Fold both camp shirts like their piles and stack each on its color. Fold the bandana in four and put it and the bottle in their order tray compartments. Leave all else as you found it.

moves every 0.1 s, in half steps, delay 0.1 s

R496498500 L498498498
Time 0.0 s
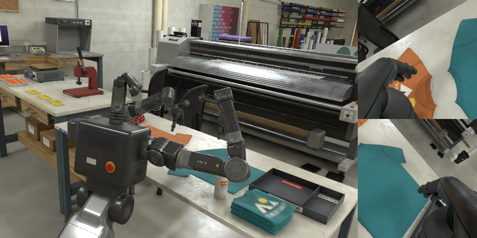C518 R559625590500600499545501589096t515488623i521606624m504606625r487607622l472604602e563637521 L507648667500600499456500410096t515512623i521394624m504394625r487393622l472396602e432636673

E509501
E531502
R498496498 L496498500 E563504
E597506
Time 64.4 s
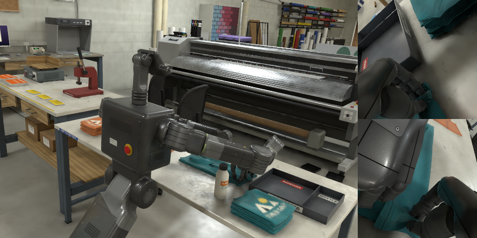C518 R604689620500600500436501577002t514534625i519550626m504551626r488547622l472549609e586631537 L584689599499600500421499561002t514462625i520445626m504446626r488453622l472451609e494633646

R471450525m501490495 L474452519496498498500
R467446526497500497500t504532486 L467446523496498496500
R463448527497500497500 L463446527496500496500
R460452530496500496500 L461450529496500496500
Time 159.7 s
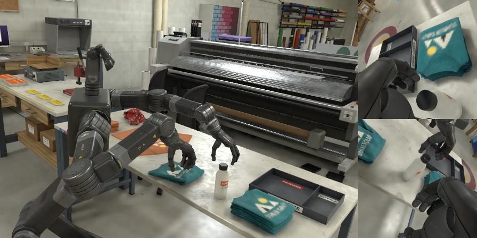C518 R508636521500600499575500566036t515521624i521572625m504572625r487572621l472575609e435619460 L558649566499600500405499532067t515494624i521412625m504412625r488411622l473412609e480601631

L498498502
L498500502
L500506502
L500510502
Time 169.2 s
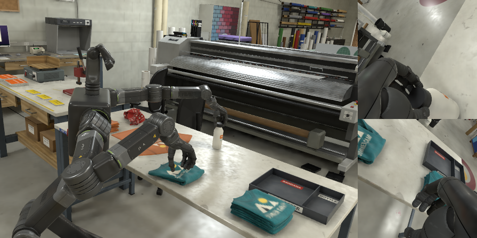C518 R508636521500600499575500566036t515521624i521572625m504572625r487572621l472575609e435619460 L572654706500600499404499473030t514476624i521431625m504431625r488437622l472435609e470607692

hold
L495502503
L493504503
L493506505
L493504503
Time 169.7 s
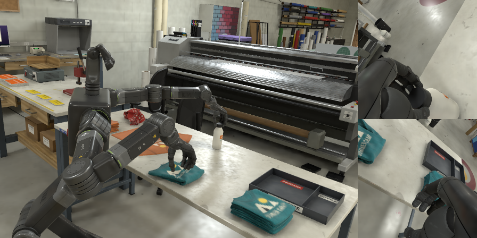C518 R508636521500600499575500566036t515521624i521572625m504572625r487572621l472575609e435619460 L571655706500600499404499473030t514476624i521431625m504431625r488437622l472435609e470608693

L491504502
L491506502502498500500
L500498502500500500500
hold
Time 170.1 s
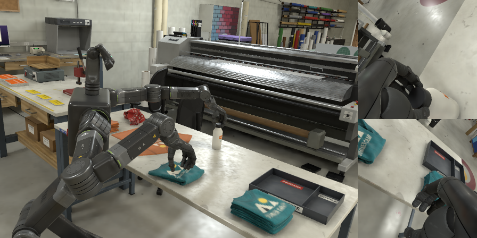C518 R508636521500600499575500566036t515521624i521572625m504572625r487572621l472575609e435619460 L571656706500600499404500473030t514476624i521431625m504431625r488437622l472435609e469608694

hold
hold
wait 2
Lt501482496i500512497m501508498
Lt500494499i500504499m500503499
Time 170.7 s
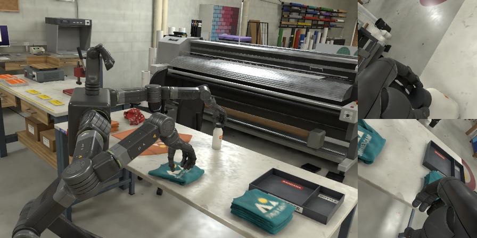C518 R508636521500600499575500566036t515521624i521572625m504572625r487572621l472575609e435619460 L571656706500600499404500473030t514476624i521431625m504431625r488437622l472435609e469608693

Lt500501500i500499500m500499500r500499500l500499500
Li499498500r500498500l500498500
Lt500501500i500498500m500498500r500497500l500497500
Lt500501500i500498500m500497500r500497500l500497500
Lt500505500i500495500m500494500r500493500l500493500
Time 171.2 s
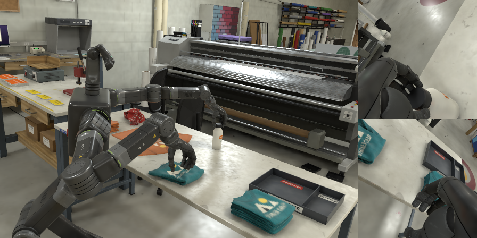C518 R508636521500600499575500566036t515521624i521572625m504572625r487572621l472575609e435619460 L571656706500600499404500473036t514479625i521428625m504428625r488434622l472432609e469608693

Lt501510500i500490500m500490500r500489500l500484500
Lt501514500i500486500m500486500r500483500l500484500
L498498502502498500500t501510500i500490500m500490500r500485500l501490500
hold
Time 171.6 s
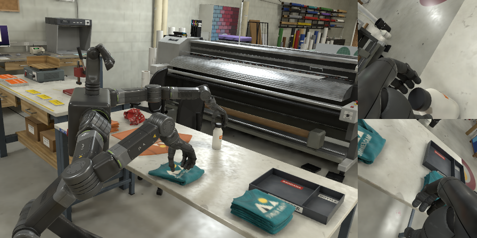C518 R508636521500600499575500566036t515521624i521572625m504572625r487572621l472575609e435619460 L571656706500600499404500473062t515492625i521414626m504414625r488417622l472414609e469608693

L498496502500500500500l501499500
Ll500498500
Ll500497500
hold
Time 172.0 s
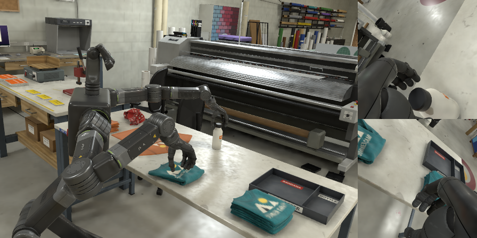C518 R508636521500600499575500566036t515521624i521572625m504572625r487572621l472575609e435619460 L571656706500600499404500473065t515493625i521414626m504413625r488413622l473411609e470608693

hold
R510498510500498500500 L494484501
R524498522500496500500 L492468500
R541498537500492500500 L488450497500502500500
